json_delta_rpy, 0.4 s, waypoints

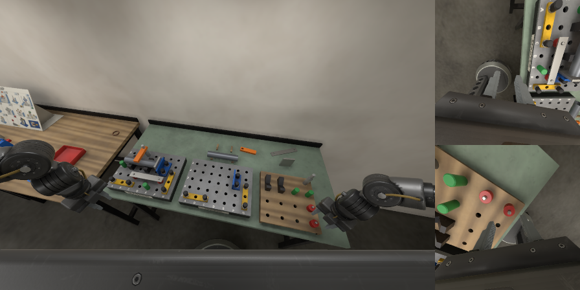R 270 -449 122, 0 0 -100, -83 -56 0, 54. L 309 449 227, 0 0 -100, 91 -42 0, 32. Base. Head 0 51. Camera 125 0 812, 63 0 -78, 0 -100 0

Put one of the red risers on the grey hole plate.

{"right": {"position": {"x": -3.2, "y": -5.7, "z": -71.9}, "rotation": {"roll": -0.5, "pitch": -0.3, "yaw": -0.1}}, "left": {"position": {"x": 0.6, "y": 0.2, "z": -0.3}}}
